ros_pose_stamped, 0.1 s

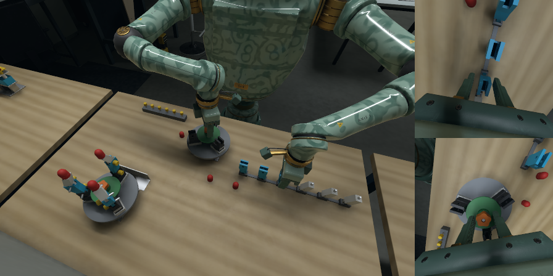R 415 -49 111, 0 0 -100, 83 56 0, 40. L 481 231 47, 1 0 -100, -100 -1 -1, 41. Base. Camera 824 109 615, -58 -23 -79, -35 94 -2
right_pose: {position: {x: 0.4151, y: -0.0492, z: 0.1109}, orientation: {x: 0.468, y: 0.884, z: -0.002, w: 0.000}}
right_gripper: {position: 0.0397}
left_pose: {position: {x: 0.4814, y: 0.2313, z: 0.0466}, orientation: {x: -0.712, y: 0.702, z: -0.002, w: 0.003}}
left_gripper: {position: 0.0415}
base: {forward: 0.0000, left: 0.0000, turn_left: 0.000}

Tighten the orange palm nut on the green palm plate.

right_pose: {position: {x: 0.4146, y: -0.0491, z: 0.1114}, orientation: {x: 0.232, y: 0.973, z: -0.002, w: 0.000}}
left_pose: {position: {x: 0.4814, y: 0.2312, z: 0.0468}, orientation: {x: -0.712, y: 0.702, z: -0.002, w: 0.003}}
